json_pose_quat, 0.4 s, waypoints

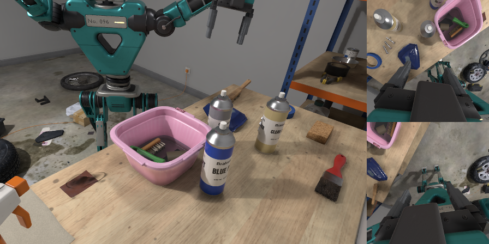R 282 22 403, 0 0 -100, 0 -100 0, 94. L 397 405 326, 10 -13 -99, -1 -99 13, 85. Camera 1067 237 463, -84 8 -54, 6 100 6
{"right": {"position": [0.282, 0.022, 0.403], "rotation": [0.001, -1.000, 0.000, 0.000], "gripper": 0.094}, "left": {"position": [0.397, 0.405, 0.326], "rotation": [0.067, 0.996, -0.003, 0.050], "gripper": 0.085}}

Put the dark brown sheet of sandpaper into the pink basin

{"left": {"position": [0.419, 0.362, 0.307], "rotation": [0.284, 0.936, -0.011, 0.206], "gripper": 0.076}}
